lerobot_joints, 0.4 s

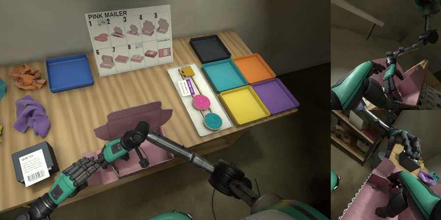R joints 44 7 -51 79 59 -72 -45, 453 103 817, 1 0 -100, -1 100 0, 72, tips 15 3 124, 21 91 125, 4 89 125, -12 91 122, -28 93 108. L joints -3 13 19 94 113 -83 -91, 413 192 883, 37 -80 -47, -19 43 -88, 96, tips 16 10 123, 21 -106 124, 4 -106 125, -13 -107 122, -28 -103 103. Torso joints 273. Base. Camera 182 103 1654, 45 -29 -84, -35 -93 13
{"right_j1.pos": 44.5, "right_j2.pos": 7.0, "right_j3.pos": -50.6, "right_j4.pos": 79.1, "right_j5.pos": 58.9, "right_j6.pos": -72.3, "right_j7.pos": -44.5, "right_grip.pos": 75, "right_thumb_x.pos": 15.1, "right_thumb_y.pos": 3.0, "right_thumb_z.pos": 124.4, "right_index_x.pos": 21.3, "right_index_y.pos": 91.3, "right_index_z.pos": 125.4, "right_middle_x.pos": 4.0, "right_middle_y.pos": 89.4, "right_middle_z.pos": 125.0, "right_ring_x.pos": -12.1, "right_ring_y.pos": 91.0, "right_ring_z.pos": 121.5, "right_little_x.pos": -27.8, "right_little_y.pos": 92.7, "right_little_z.pos": 107.8, "left_j1.pos": -2.6, "left_j2.pos": 12.6, "left_j3.pos": 19.0, "left_j4.pos": 94.0, "left_j5.pos": 113.4, "left_j6.pos": -83.1, "left_j7.pos": -90.8, "left_grip.pos": 100, "left_thumb_x.pos": 15.9, "left_thumb_y.pos": 10.4, "left_thumb_z.pos": 123.0, "left_index_x.pos": 20.9, "left_index_y.pos": -105.5, "left_index_z.pos": 124.2, "left_middle_x.pos": 4.0, "left_middle_y.pos": -106.2, "left_middle_z.pos": 125.1, "left_ring_x.pos": -12.9, "left_ring_y.pos": -107.2, "left_ring_z.pos": 121.8, "left_little_x.pos": -27.8, "left_little_y.pos": -103.4, "left_little_z.pos": 102.8, "t1.pos": 273.0, "forward.pos": 0.0, "left.pos": 0.0, "turn_left.pos": 0.0}

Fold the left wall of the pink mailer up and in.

{"right_j1.pos": 44.6, "right_j2.pos": 6.7, "right_j3.pos": -51.1, "right_j4.pos": 77.6, "right_j5.pos": 58.5, "right_j6.pos": -72.5, "right_j7.pos": -44.8, "right_grip.pos": 79, "right_thumb_x.pos": 14.3, "right_thumb_y.pos": 2.2, "right_thumb_z.pos": 124.3, "right_index_x.pos": 21.3, "right_index_y.pos": 90.3, "right_index_z.pos": 125.4, "right_middle_x.pos": 4.0, "right_middle_y.pos": 96.4, "right_middle_z.pos": 127.0, "right_ring_x.pos": -12.0, "right_ring_y.pos": 91.2, "right_ring_z.pos": 121.5, "right_little_x.pos": -27.6, "right_little_y.pos": 92.3, "right_little_z.pos": 108.0, "left_j1.pos": -1.8, "left_j2.pos": 12.1, "left_j3.pos": 17.8, "left_j4.pos": 95.6, "left_j5.pos": 112.4, "left_j6.pos": -81.4, "left_j7.pos": -89.1, "left_grip.pos": 100, "left_thumb_x.pos": 14.8, "left_thumb_y.pos": 8.1, "left_thumb_z.pos": 123.4, "left_index_x.pos": 21.3, "left_index_y.pos": -105.3, "left_index_z.pos": 124.3, "left_middle_x.pos": 4.1, "left_middle_y.pos": -106.1, "left_middle_z.pos": 124.8, "left_ring_x.pos": -13.0, "left_ring_y.pos": -106.7, "left_ring_z.pos": 121.7, "left_little_x.pos": -28.0, "left_little_y.pos": -104.6, "left_little_z.pos": 101.7, "t1.pos": 272.7, "forward.pos": 0.0, "left.pos": 0.0, "turn_left.pos": 0.0}
